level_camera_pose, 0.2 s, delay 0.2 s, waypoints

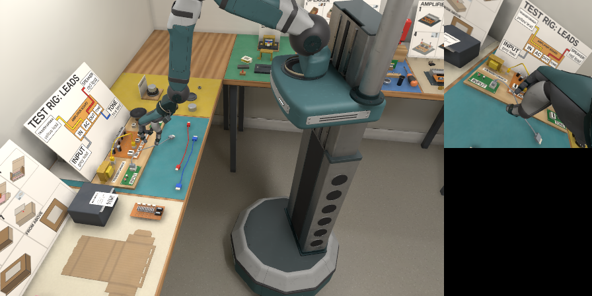R -283 794 874, -6 98 -18, -96 0 28, 17, tips 15 24 124, 15 70 126, 6 43 74. Base. Camera 1711, -1 69 72, 100 2 0
R429698469494598482404500528017t500500500i500500500m500500500 B500500500

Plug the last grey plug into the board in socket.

R434701481492598481408500540018i500500499
